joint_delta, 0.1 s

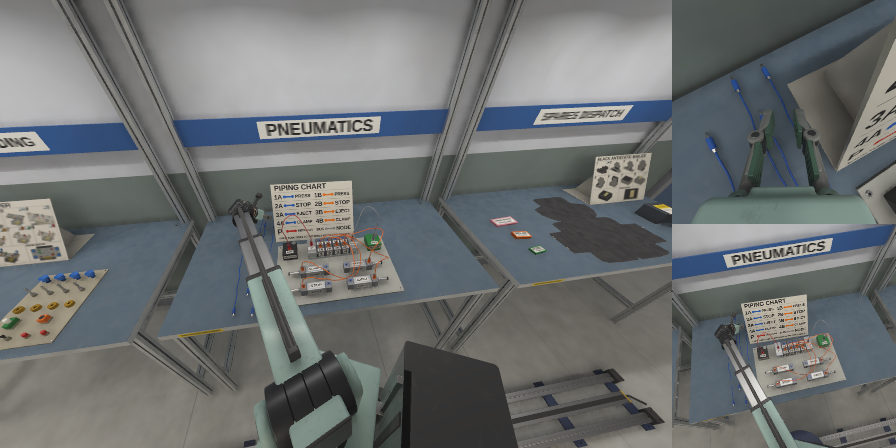R joints 46 84 173 173 -38 -58 -119, 595 -731 91, -5 -69 -72, -100 7 1, 25. Torso joints 712. Base. Camera -22 88 852, 20 -74 -65, -96 -27 0

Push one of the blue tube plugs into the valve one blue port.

R519468502502448653464500 B500500500
